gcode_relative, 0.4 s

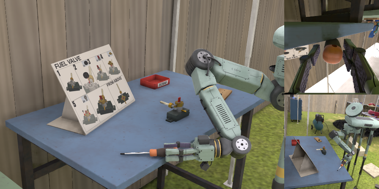R 345 516 22, 63 78 -6, -78 63 0, 50. Base. Camera -384 1311 631, 70 -63 -35, -66 -75 3

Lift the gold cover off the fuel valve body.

G91 G1 X2.5 Y-2.0 Z19.1 A0.3 B0.4 C-0.5 S50.1
